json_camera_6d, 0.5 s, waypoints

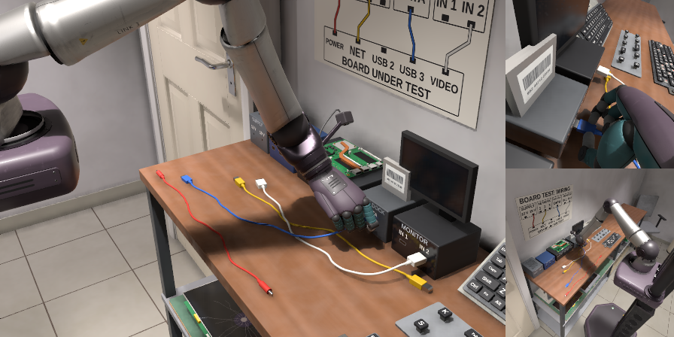R 206 110 1073, 37 73 57, 46 39 -80, 4, tips 17 33 106, 18 60 108, 6 45 62, -10 43 56, -22 42 51. Base. Camera 637, -5 -88 -47
{"arm": {"position": [0.206, 0.110, 1.073], "rotation": [0.804, -0.563, 0.193, 0.462, 0.387, -0.798], "gripper": 0.004, "thumb": [0.017, 0.033, 0.106], "index": [0.018, 0.060, 0.108], "middle": [0.006, 0.045, 0.062], "ring": [-0.010, 0.043, 0.056], "little": [-0.022, 0.042, 0.051]}, "base": [0.000, 0.000, 0.000]}

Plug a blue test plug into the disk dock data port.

{"arm": {"position": [0.214, 0.105, 1.081], "rotation": [0.819, -0.549, 0.167, 0.434, 0.401, -0.807], "gripper": 0.000, "thumb": [0.020, 0.051, 0.095], "index": [0.022, 0.040, 0.094], "middle": [0.006, 0.045, 0.063], "ring": [-0.010, 0.044, 0.056], "little": [-0.022, 0.042, 0.050]}, "base": [0.000, 0.000, 0.000]}
